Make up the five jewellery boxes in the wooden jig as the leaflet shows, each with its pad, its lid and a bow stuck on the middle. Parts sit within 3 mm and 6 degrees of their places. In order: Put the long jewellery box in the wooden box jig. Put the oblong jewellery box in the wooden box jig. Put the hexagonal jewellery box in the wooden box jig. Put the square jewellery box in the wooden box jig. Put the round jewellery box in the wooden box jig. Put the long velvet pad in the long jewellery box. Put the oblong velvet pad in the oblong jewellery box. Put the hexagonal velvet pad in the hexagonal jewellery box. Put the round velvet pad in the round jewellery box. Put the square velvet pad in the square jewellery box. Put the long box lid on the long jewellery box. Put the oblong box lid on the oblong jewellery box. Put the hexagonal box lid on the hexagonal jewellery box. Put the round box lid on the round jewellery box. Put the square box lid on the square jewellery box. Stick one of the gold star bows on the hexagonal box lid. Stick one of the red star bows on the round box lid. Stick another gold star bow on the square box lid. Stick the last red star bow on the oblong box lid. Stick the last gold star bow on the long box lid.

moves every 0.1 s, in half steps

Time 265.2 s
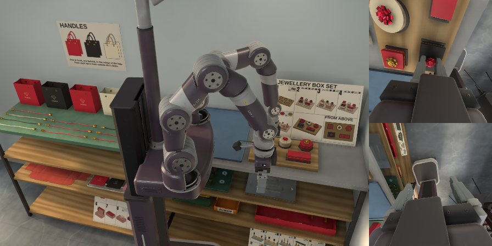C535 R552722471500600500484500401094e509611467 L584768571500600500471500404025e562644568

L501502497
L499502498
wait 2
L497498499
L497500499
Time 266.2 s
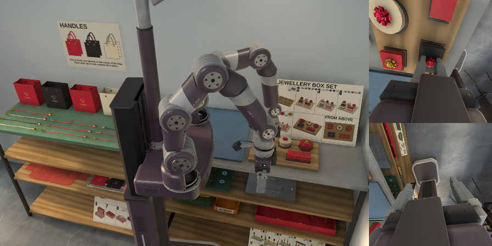C535 R552722471500600500484500401094e509611467 L584769571500600500471500404025e562645567

hold
L498506501
hold
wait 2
L497502499
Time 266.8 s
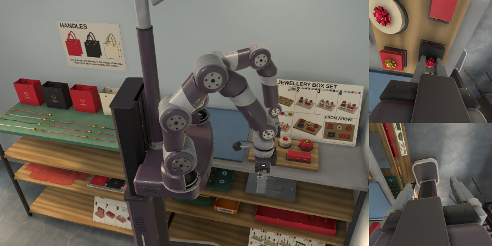C535 R552722471500600500484500401094e509611467 L584769571500600500471500404025e563645567

L497500499
L497496499
L497494499
hold
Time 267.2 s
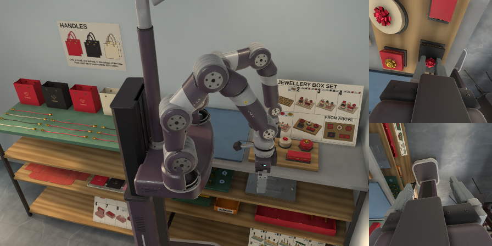C535 R552722471500600500484500401094e509611467 L584768571500600500471500404025e562645567

hold
hold
L498488501
L498480501
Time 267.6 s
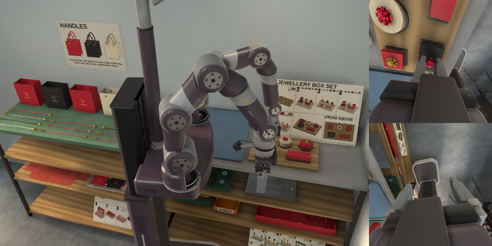C535 R552722471500600500484500401094e509611467 L584767571500600500471500404025e562644567

L498472501
L498470501
L498480501
L498498501
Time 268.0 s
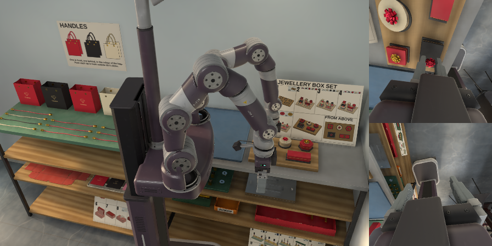C535 R552722471500600500484500401094e509611467 L584762571500600500471500404025e559640567

L499514498
L499522498
L497522499
L498516501
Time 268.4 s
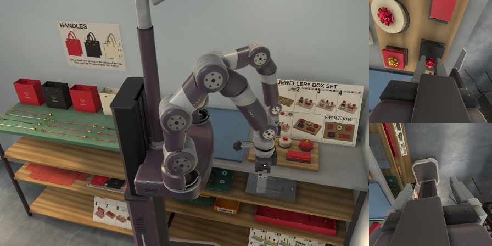C535 R552722471500600500484500401094e509611467 L584767571500600500471500404025e561643567

hold
hold
L497498499
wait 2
L498500501
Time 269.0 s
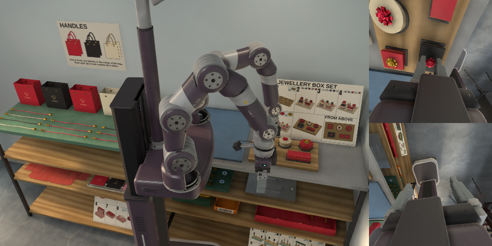C535 R552722471500600500484500401094e509611467 L584768571500600500471500404025e562644567

L498502501
L497502499
L497502499
L498504501
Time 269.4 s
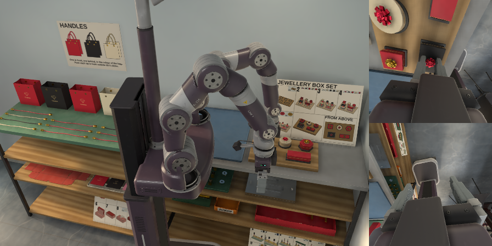C535 R552722471500600500484500401094e509611467 L584769571500600500471500404025e562645567

L500504500
L497506499
hold
L497508499
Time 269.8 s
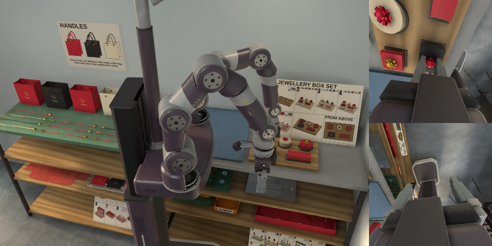C535 R552722471500600500484500401094e509611467 L584769571500600500471500404025e563645568

hold
hold
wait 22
L497504499500500500509
L497502499
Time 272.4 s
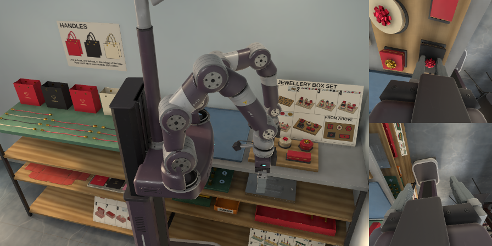C535 R552722471500600500484500401094e509611467 L584769571500600500471500404034e563646567

L497498499
L497496499
hold
hold
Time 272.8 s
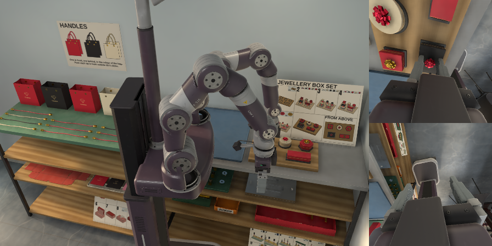C535 R552722471500600500484500401094e509611467 L584769571500600500471500404034e563645567

L498498501
L499498503
hold
hold
hold
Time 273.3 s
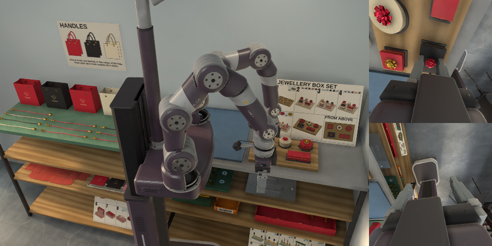C535 R552722471500600500484500401094e509611467 L584769571500600500471500404034e563645568

L497498499500500500497
L497498499500500500509
L498500501500500500497
hold
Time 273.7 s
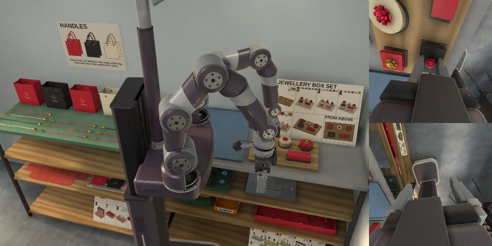C535 R552722471500600500484500401094e509611467 L584769571500600500471500404033e563646568

L497498499
hold
L497498499500500500509
L498498501500500500497
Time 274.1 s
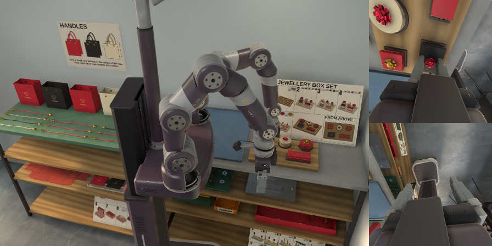C535 R552722471500600500484500401094e509611467 L584769571500600500471500404032e563646568

hold
L497498499499500498497
hold
L497498499500500500497
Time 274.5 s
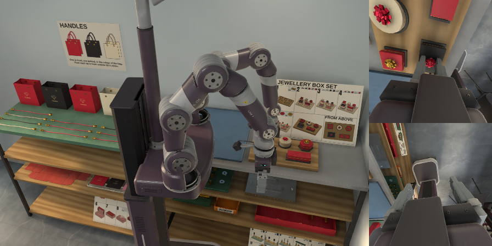C535 R552722471500600500484500401094e509611467 L584769571500600500471500404026e562645568

hold
hold
L498498501500502500496
L498498501500502500509
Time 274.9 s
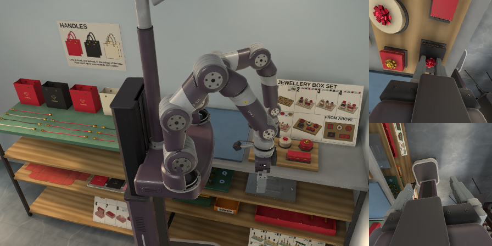C535 R552722471500600500484500401094e509611467 L584769571500600500471500404025e562645568

hold
hold
hold
hold
L499498498500500500514
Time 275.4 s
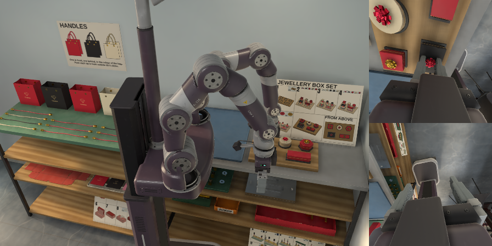C535 R552722471500600500484500401094e509611467 L584769571500600500471500404039e562645568

L499498498500500500508
L497498499500500500497
hold
L498498501500500500497
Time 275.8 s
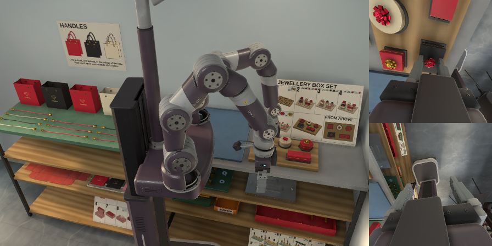C535 R552722471500600500484500401094e509611467 L584769571500600500471500404037e562645568

hold
hold
L499498496
hold
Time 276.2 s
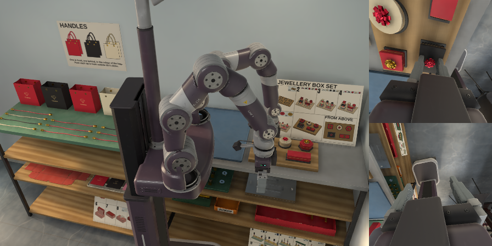C535 R552722471500600500484500401094e509611467 L584769571500600500471499404034e563645568

hold
hold
L498498501500500500497
L498498501500500500509
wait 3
L497498499500500500497
hold
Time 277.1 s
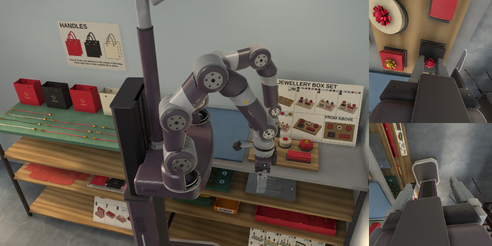C535 R552722471500600500484500401094e509611467 L584769571500600500471499404030e563645568

L497498499502500499497
hold
L499498498499500498497
hold
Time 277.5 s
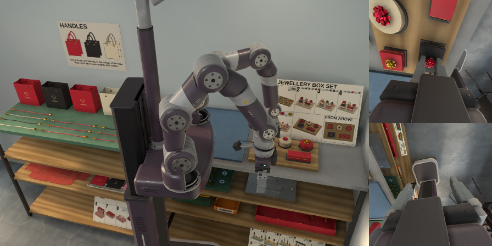C535 R552722471500600500484500401094e509611467 L584769571500600500471500404026e562645567

hold
hold
hold
L498490501500500500495
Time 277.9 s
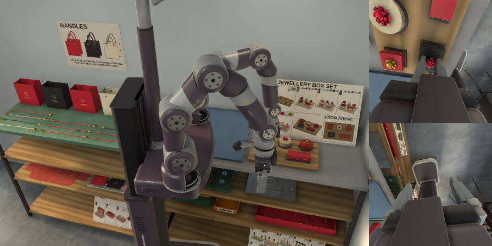C535 R552722471500600500484500401094e509611467 L584769571500600500471500404025e562645568

L496480501
L496470501500498500495
L499468503
L499480503501500502500
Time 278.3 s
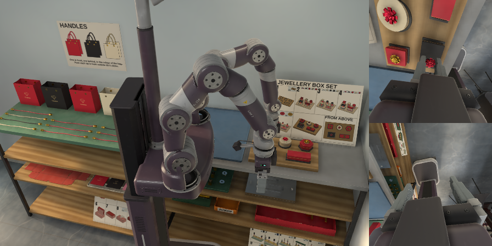C535 R552722471500600500484500401094e509611467 L584763572500600500471500404025e560641568

L498498501
L501514497
L499522498
L497520499
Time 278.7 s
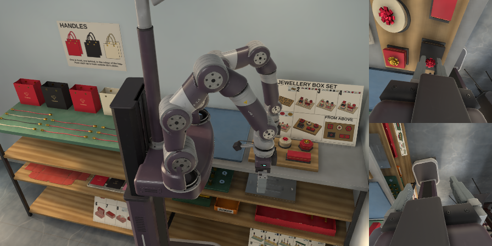C535 R552722471500600500484500401094e509611467 L584767571499600500471500404025e561643568

L498514501
hold
L497500499
hold
hold
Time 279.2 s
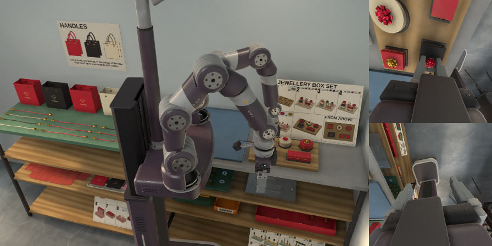C535 R552722471500600500484500401094e509611467 L584768571499600500471500404025e562645568

L499500498
hold
L497500499
L497500499
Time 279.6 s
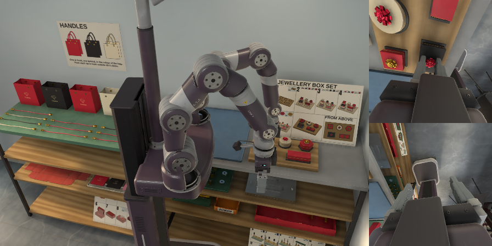C535 R552722471500600500484500401094e509611467 L584769571499600500471500404025e562645568

L497502499
L499506498
L499506498
L499508498
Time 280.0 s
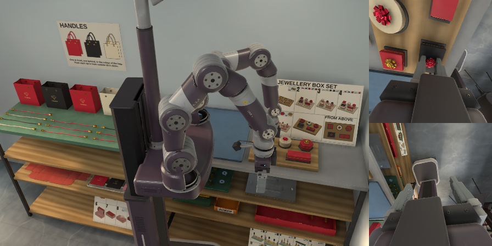C535 R552722471500600500484500401094e509611467 L584769571500600500471500404025e563646568

hold
hold
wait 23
L499506498499500498515
L499504498499500498508
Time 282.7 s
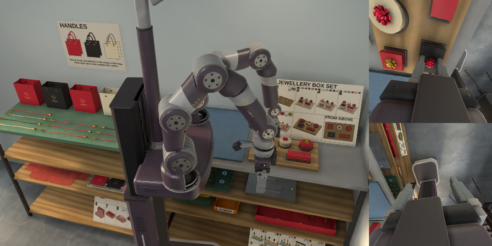C535 R552722471500600500484500401094e509611467 L584769571500600500471500404030e563646568

hold
L497500499
L497498499500500500500
hold
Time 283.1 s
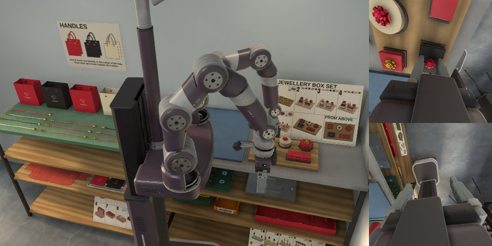C535 R552722471500600500484500401094e509611467 L584769571500600500471500404033e563646567

hold
L497498499
L497496497
hold
L497496497
hold
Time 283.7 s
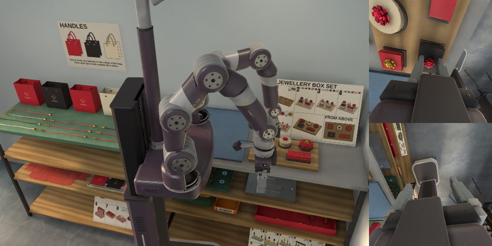C535 R552722471500600500484500401094e509611467 L584769570500600500471500404033e563645567

L497498497
hold
hold
L497498499
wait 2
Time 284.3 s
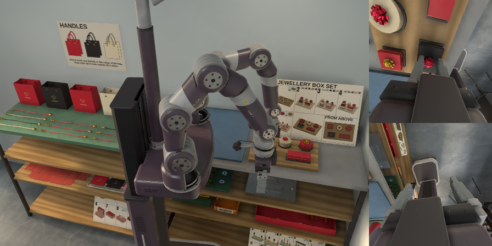C535 R552722471500600500484500401094e509611467 L584769570500600500471500404033e562645567

L497498499500500500509
hold
hold
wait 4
L500492500
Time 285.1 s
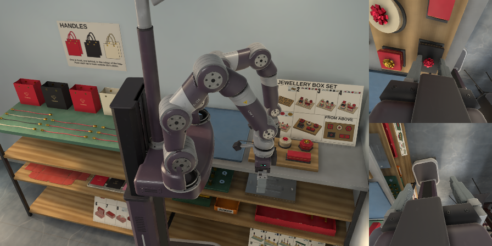C535 R552722471500600500484500401094e509611467 L584769570500600500471500404042e562645567

L500484500
L499478503500496500500
L497478505500488500500
L497484511500480500500
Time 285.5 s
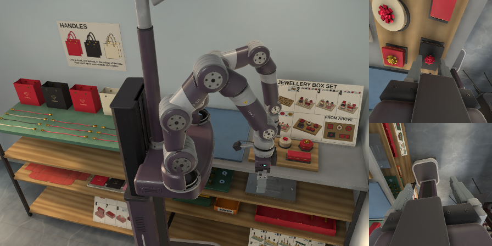C535 R552722471500600500484500401094e509611467 L584765571500600500475500403042e561642567

L499490515500474500500
L500494519500468500500
L500496521500466500500
L500498519500466500500
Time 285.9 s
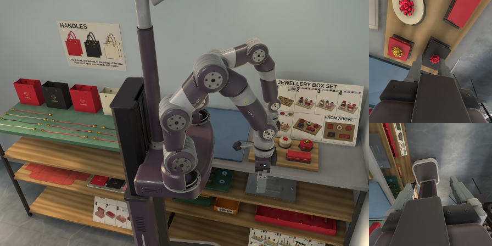C535 R552722471500600500484500401094e509611467 L584764574500600500495500400042e560641570

L500500519500466500500
L498498520500464500500
L498498520502464499500
L500498521502466499500
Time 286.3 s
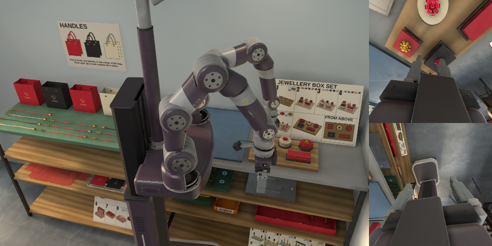C535 R552722471500600500484500401094e509611467 L584764579500600499522500402042e560642573

L500498519500466500500
L500498519500466500500
L499498521500466500500
L498498520500466500500
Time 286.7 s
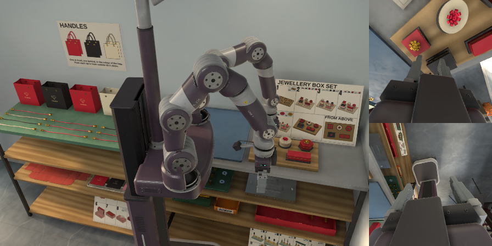C535 R552722471500600500484500401094e509611467 L585764584500600500550500413042e559642576

L500498519502466499500
L500498519502466499500
L499498517500464500500
L498498520500464500500
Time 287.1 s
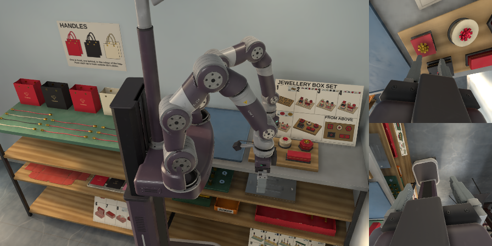C535 R552722471500600500484500401094e509611467 L585764588500600500571500430042e559643579

L499500521500466500500
L500500519502466499500
L500500519502466499500
L497502518499468498500
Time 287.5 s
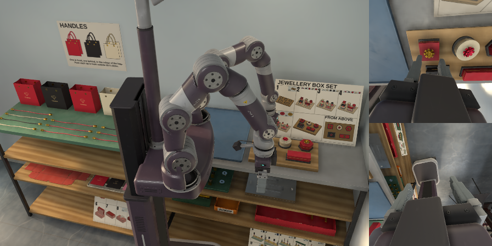C535 R552722471500600500484500401094e509611467 L585764592500600500586500448042e558643582

L497506518500472500500
L499510515500476500500
L501514510502482499500
L499516503502490499500
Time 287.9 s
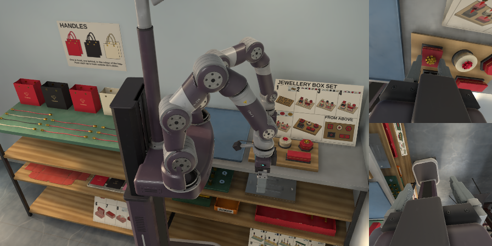C535 R552722471500600500484500401094e509611467 L585767596500600500595500468042e559646584

L497514499
L499506498
hold
L497498499
hold
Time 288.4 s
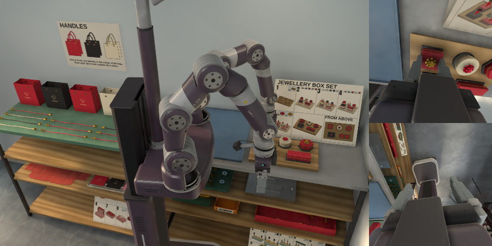C535 R552722471500600500484500401094e509611467 L585769596500600500595500469042e560648585

hold
L496496499
L492494501
L490494501
L492496502
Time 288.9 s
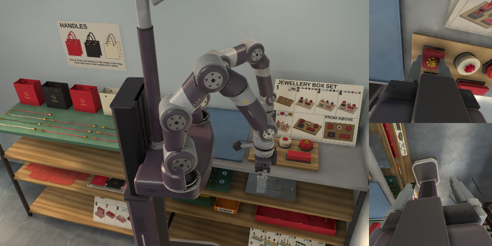C535 R552722471500600500484500401094e509611467 L584769596500600500595500469042e559647585

hold
L496498499
L496498499
hold
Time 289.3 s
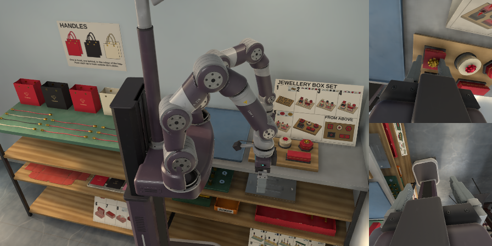C535 R552722471500600500484500401094e509611467 L583769597500600500595500469042e559647585

hold
L501496497
L505492496
L505484496
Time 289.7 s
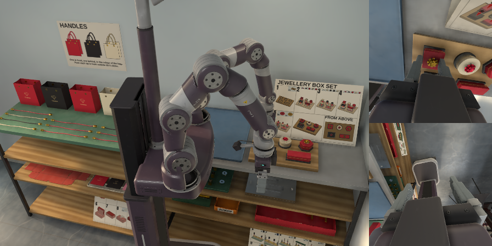C535 R552722471500600500484500401094e509611467 L584768597500600500595500469042e559647585

L503478497
L509478495
L518482492
L535488485
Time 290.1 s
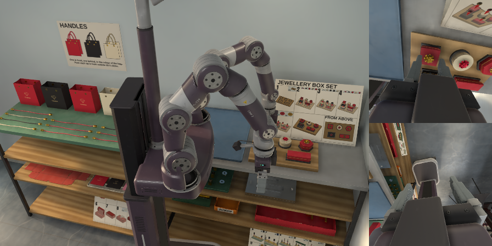C535 R552722471500600500484500401094e509611467 L587764596500600500595500469042e558644583

L550494480
L560496478
L564498477499500498500
L560498478
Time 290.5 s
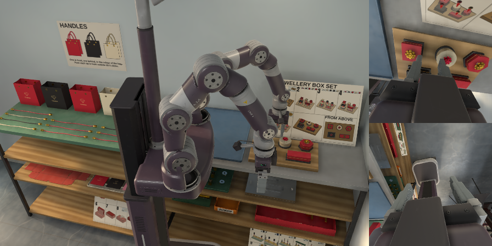C535 R552722471500600500484500401094e509611467 L598763592500600501595500469042e563648579

L551498483
L534502489
L521508493
L510516497
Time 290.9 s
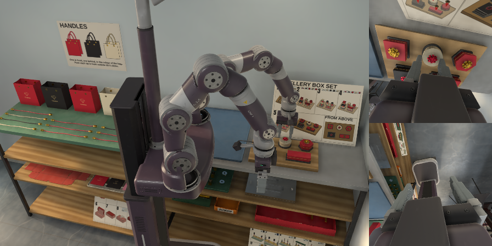C535 R552722471500600500484500401094e509611467 L608765589500600500595500469042e567652577

L501518497
L497516499
L496512499
hold
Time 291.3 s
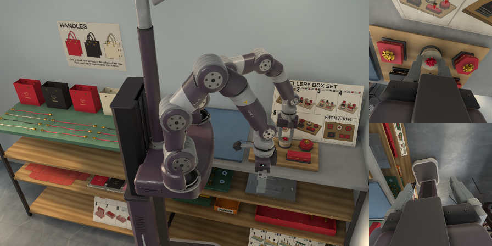C535 R552722471500600500484500401094e509611467 L609769589500600500595500469042e568656577

hold
hold
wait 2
L494498500
L492498501
